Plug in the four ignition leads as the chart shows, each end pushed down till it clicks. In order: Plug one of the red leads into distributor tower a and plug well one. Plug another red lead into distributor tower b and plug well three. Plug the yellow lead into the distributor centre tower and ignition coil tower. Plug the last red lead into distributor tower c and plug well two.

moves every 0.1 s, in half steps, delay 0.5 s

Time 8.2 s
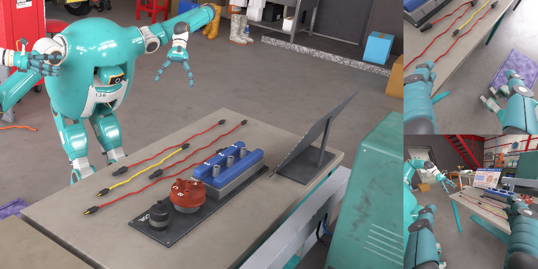C527 R384651668598510517517501402126t500425646i512574647m488574647e313713686 L491681729495577436400496502126t500575645i512426647m488426647e521631836

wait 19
R500494500 L500494500e497492501
R499480502498500499500e514488493 L500480500498500499500e494474504
R498464504e524476491 L499462502e486446507
R498450504498500499500e522462490 L499448502498500499500e479424508
R497442503e515450489 L499438502e474416511
R497444501e511450494 L499442502499500497500e471412507
R499450502498500499500e511454500 L500450500e465408505
R499458502e510460507 L500458500e462408501
R499462502e509460510 L499460502e461410501
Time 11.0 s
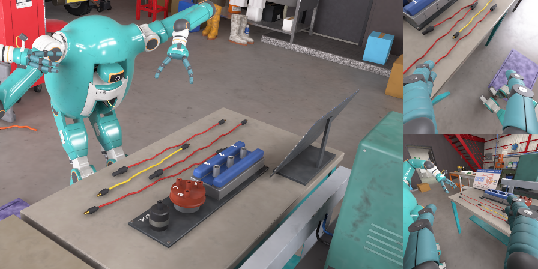C527 R384646668598510517517500402126t500425646i512574647m488574647e315710684 L490676729496576436400496502126t500575645i512426647m488426647e520625837

R500460500e507458509 L499460502e457408499
R501464498502500501500e506458511 L500464500e456410492
R502476494504500502500e503464519 L503478497501498503500e457418484
R505492493503500503500e499476522 L504496495503500503500e468440478
R505506493503500503500 L503508497e487474484
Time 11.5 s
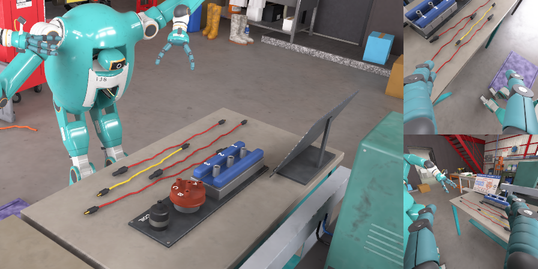C527 R383632669598509517517498402126t500425646i512574647m488574647e319697683 L490661730497576435400498502126t500575645i512426647m488426647e511601838

R504508495 L503510499
hold
hold
L497494501500500500500
B501499500
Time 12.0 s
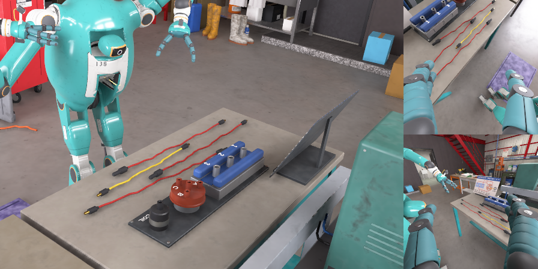C527 R384624668598510518518500402126t500425646i512574647m488574647e320687687 L490653729496576436400496502126t500575645i512426647m488426647e500579835

L500498500 B503497502
B508493504
B513488507
B517483509
B520480511
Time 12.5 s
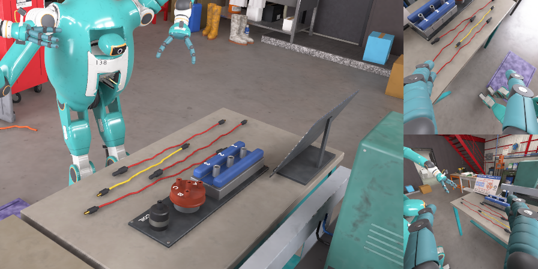C527 R384625667598510518518501402126t500425646i512574647m488574647e320687687 L491655729495577436400496502126t500575645i512426647m488426647e500579834

B524476513
B528473515
B531471516
B534469518
B536466519
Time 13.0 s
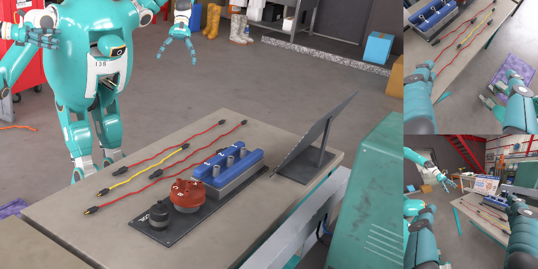C527 R386625660598510519519501402126t500425646i512574647m488574647e321687679 L491655724496577436400496500126t500575645i512426647m488426647e499579829

B537465520
B538464520
B539463521
B539462521
B539463520
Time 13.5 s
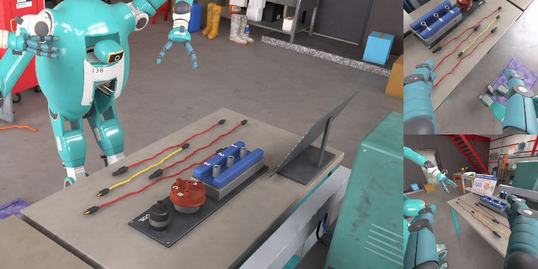C527 R391625638596510525525501403126t500425646i512574647m488574647e326687653 L493655708500577436400496495126t500575645i512426647m488426647e494579813

B538464520
B537466520
B535467519
B532469517
B529472515
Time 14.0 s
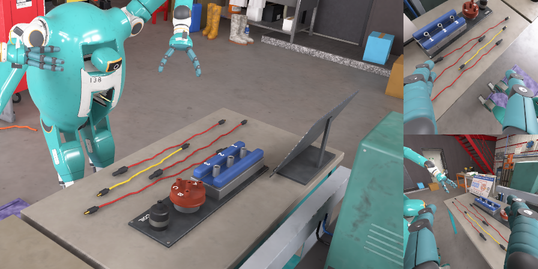C527 R401625610594510533533501405126t500425646i512574647m488574647e334687619 L496654687505577436401496487126t500575645i512426647m488426647e490579792

B526475514
B523478512
B519482510
B515486508
B511490506
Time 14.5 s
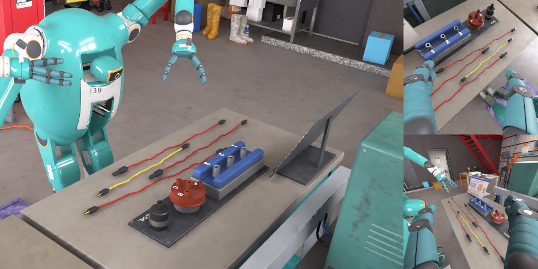C527 R412625583591510539539501408126t500425646i512574647m488574647e344687588 L501655667510577437402496480126t500575645i512426647m488426647e487579772

B506494504
hold
hold
hold
hold
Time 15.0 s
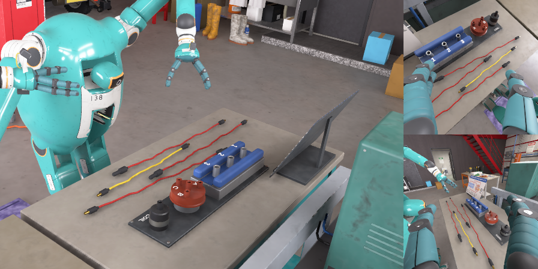C527 R419625568590510543543501410126t500425646i512574647m488574647e352687570 L505654656512577438403496475126t500575645i512426647m488426647e486579760

hold
hold
hold
R487506514500502515500t500501500i500499500m500499500 L518500508497490507500t500498500i500502500m500502500
R473508528503508534500t500510500i500490500m500490500 L536502518496478515500t500490500i500510500m500510500
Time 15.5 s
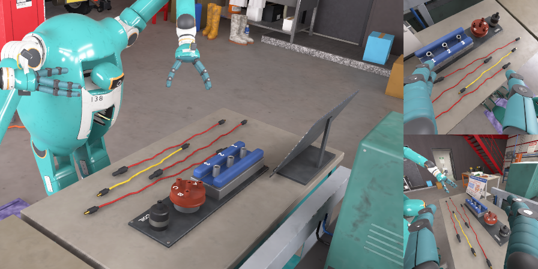C527 R420625567589510544544501410126t500425646i512574647m488574647e353687568 L505654655513577437403496475126t500575645i512426647m488426647e486579758

R469496543516516548500t500512500i500488500m500488500 L535518526495466526500t500488500i500512500m500512500
R475484553530524556500t500511500i500489500m500489500 L527534529496458535500t500489500i500511500m500511500
R506484553544522556500t500508499i500490499m500490499 L523540532496454540500t500492500i500511500m500511500
R540490548556518552500t500506500i500489500m500489500 L524538534494452539500t500494500i500511500m500511500
R561502546563514546500t500506500i500489500m500489500 L528532536492450538500t500494500i500511500m500511500
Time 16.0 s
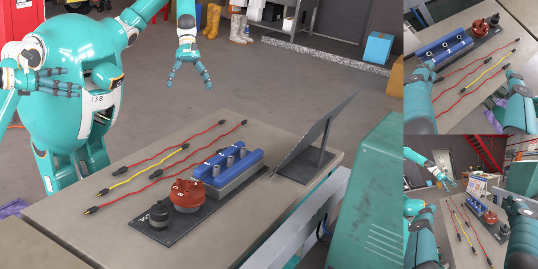C527 R419625567589514543543503410126t500425646i512573647m488573647e351686567 L507654655513577437404494472126t500575646i512426647m488426647e486580759

R565514545564514545500t500506500i500488500m500488500 L527524538493450536500t500494500i500511500m500511500
R565522541564518543500t500507499i500489496m500489496e492434483 L527520540491452535500t500493499i500511496m500511496
R565526536563522540500t500508500i500489492m500489492 L527516540490452535500t500493499i500511492m500511492
R563530531563526540500t500508500i500487485m500487485 L531514539488450532500t500492499i500512486m500512486
R563532527564528538500t500509497i500488487m500488487 L533512540487448531500t500491497i500512487m500512487
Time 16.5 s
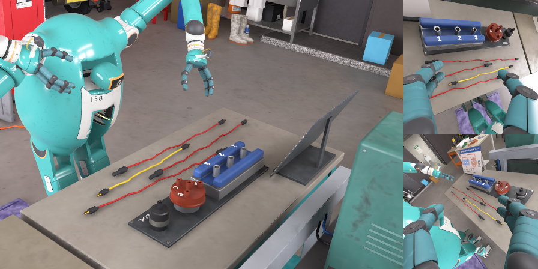C527 R418624580581545539516547413098t500441646i512556647m488556647e334663559 L514662663512578438428464440098t500559646i512444647m488444647e488584763

R559536519562530538500t500509494i500489492m500489492 L532510538482450532500t500491494i500511491m500511491
R557538514560532537500t500509490i500492497m500492497 L531506535480450531500t500491491i500509496m500509496
R555536508561536535500t500512487i500496499m500496499 L531506535477452529500t500487487i500503499m500503499
R555538504562538533500t500511489i500496499m500496499 L532510533475452528500t500489490i500504500m500504500
R555540499562538533500t500509494 L530514530475452528500t500491493
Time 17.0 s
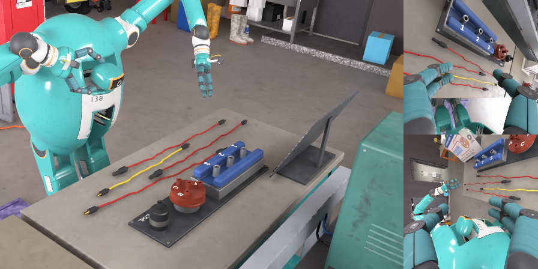C527 R435630591569549553474586455070t500451646i512537639m488537639e334645554 L522668674515576437478440423070t500549645i512462639m488462639e486588771

R555540498563538531500t500506498 L530516530475452528500t500494498
R554540495564538529500t500499503 L529520528475452528500t500501503
R553540494563538527500t500500502i500495498m500495498 L527526524476452531500t500499501i500505498m500505498
R553538494563538525500t500503499i500500501m500500501 L525530524475454533500t500498499i500500499m500500499
R551536493566538524500t500504498i500501501m500501501 L524532521475454533500i500499500m500499500
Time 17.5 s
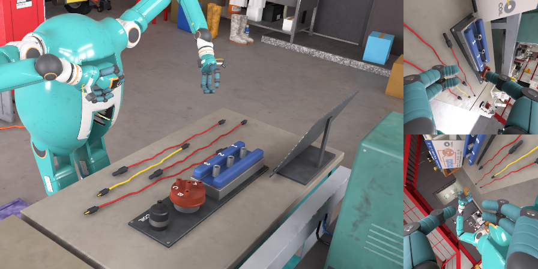C527 R450640595571541558440578519041t500468632i512526631m488526631e338636552 L530670683525568431531427439041t500532632i512474631m488474631e482591778

R547530496567536522500 L522532520476454531500
R542524498567532522500i500501500m500501500 L521534522478452532500t500499500
R536520498569530521500 L522532525478452530500
R532518492569532521500 L525528528481450529500
R529522482566534524500 L530520532482448527500
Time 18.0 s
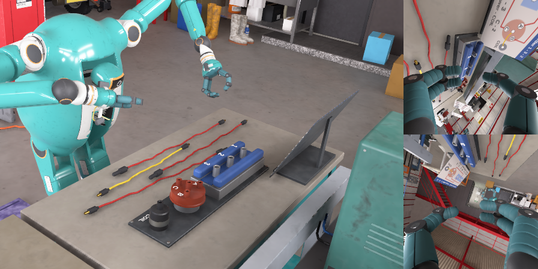C527 R465651594580529552441531575033t500472631i512522630m488522630e345637549 L538676690538560429571432480033t500528631i512478630m488478630e483597782

R528530471563538527500 L534512538483446523500
R525544467561542530500 L531508544484444522500
R522556470558544533500 L529508545484444522500
R518564479555544534500 L525510548484444522500
R514566488556542537500 L521514548485444520500
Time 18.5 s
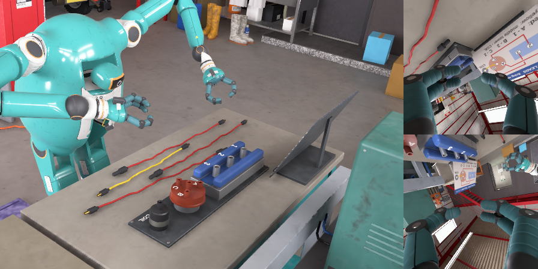C527 R477657593590517540467465588032t500475630i512524631m488524631e354635546 L545685697551558437585457529033t500526630i512476630m488476630e485602783

R508568497555544539500 L515516546485444520500
R502566501551546537500 L507518544485444520500
R495564507549548538500 L501520544487444520500
R488562512548548540500e557494505 L493522541489444521500
R479560524545548543500e562490507 L487524536489444521500
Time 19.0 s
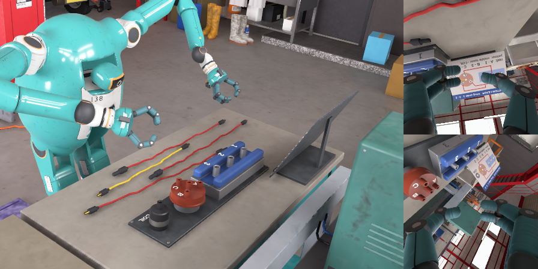C527 R484669584595527515514419557032t500475630i512524631m488524631e366626545 L553688709566562458564482575033t500526630i512476630m488476630e486602782

R470560535540548548500e567492511 L480524533491444522500
R454560548533548555500e574492514 L476522531492442523500
R440552555524546560500e580490521 L477518527495442522500
R433544554516544564500e588490529 L482518527498442521500
R435530546507542566500e594488536 L488510528498442519500
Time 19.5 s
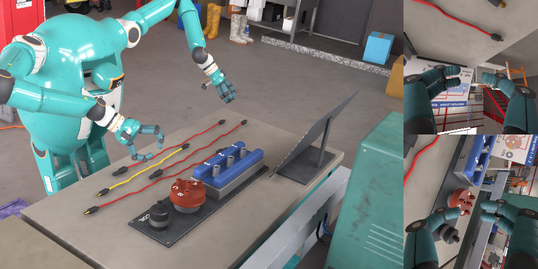C527 R483688585582558497558418499032t500475630i512524631m488524631e380626545 L555693722568572485518503598033t500526630i512476630m488476630e487606783

R435512546494538569500e603484549 L491504522498442519500
R438494554485530570500e611486565 L490502513498442519500
R456490573477514564500 L494520504499450517500e528562481
R475502583475498554500 L499548497499462513500e527566477
R491526557484492532500 L503554497499478506500
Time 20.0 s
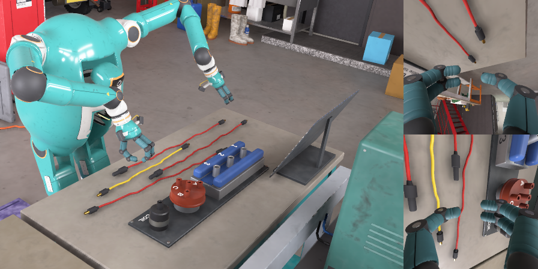C527 R469704596539591489577461450032t500475630i512524631m488524631e400624550 L549699731553584513464508593033t500526630i512476630m488476630e491617784

R498546521 L500548500
R498534499 L498526499
R499512497
R502502501500500500500
hold
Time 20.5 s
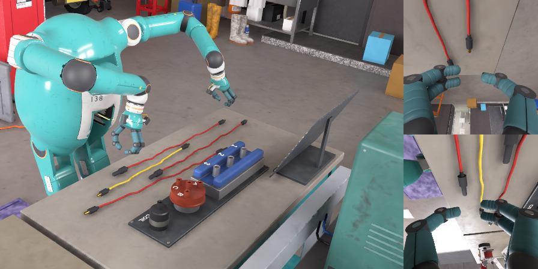C527 R453705612479593470578497437032t500475630i512524631m488524631e430623571 L547705734527591531424501565033t500526630i512476630m488476630e497632780

hold
R501516503 L500516496
R503534503500502500500 L501534492
R504546506 L503550493
R505550504501502498500 L503552493
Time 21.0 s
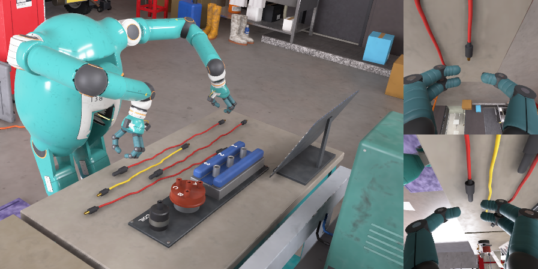C527 R453711615475591468579500438032t500475630i512524631m488524631e434628575 L547711734526591532422500562033t500526630i512476630m488476630e498637779

R501546503 L502548496
R500538500 L498540499
R500526500 L499528502
R502516501 L500516500
R500510500 L501510498
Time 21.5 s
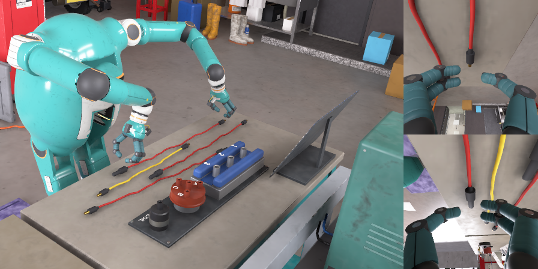C527 R454717616474591468578500438032t500475630i512524631m488524631e435632576 L547718733525591532422500562033t500526630i512476630m488476630e499642778

R500508500 L500508500
R500506500 L500506500
L499504502499500502500
Ri500501501 L497504501i500499502
hold
